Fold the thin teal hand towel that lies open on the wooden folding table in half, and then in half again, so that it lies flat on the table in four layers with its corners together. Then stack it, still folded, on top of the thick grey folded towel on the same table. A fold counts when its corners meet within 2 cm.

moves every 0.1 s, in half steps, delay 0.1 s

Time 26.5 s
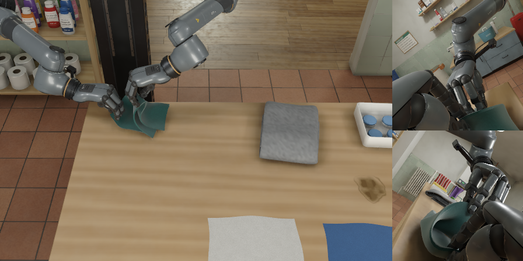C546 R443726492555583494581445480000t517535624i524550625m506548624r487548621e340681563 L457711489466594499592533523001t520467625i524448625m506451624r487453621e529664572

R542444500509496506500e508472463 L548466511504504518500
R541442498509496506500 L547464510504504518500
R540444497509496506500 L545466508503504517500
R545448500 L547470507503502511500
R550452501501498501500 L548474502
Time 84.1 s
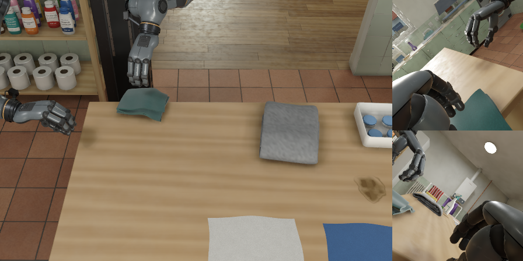C546 R408723468565575492575434491022t516528624i525566625m506566625r486566621e343672551 L454716514497599487522513597032t517478623i526431625m506430625r485430621e498694622

L486528475527496493500t500496500
L489544480521496496500t500496500r500502500
L494548489511498497500t500496499i500503499m500502499
L500542497t501490498i499507499m500504499
L501526501t500499500i500501500m500501500
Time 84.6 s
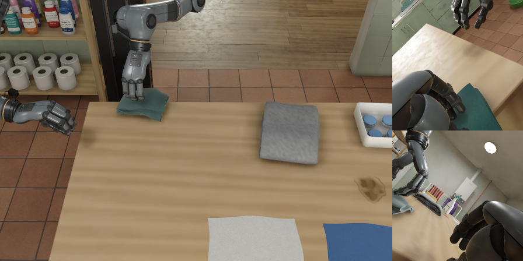C546 R408723468565575492575434491022t516528624i525566625m506566625r486566621e343672551 L451725509502599510519490598021t517472623i525435624m506435624r486434621e493697605

Lt500495499i500502500m500501500r501506500
Lt499504501i500496501m500497501r500499500
Li500495501r500499500
Lr500497500
Lm500497501r500498500
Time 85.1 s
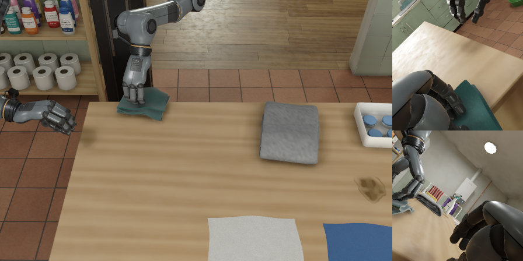C546 R408723468566575492575434491022t516528624i525566625m506566625r486566621e343672551 L451728509502600510519490598017t517470623i525437625m506436624r486436621e493697606

L500502500i500497500
hold
hold
L503502491
L508502483
L517502474
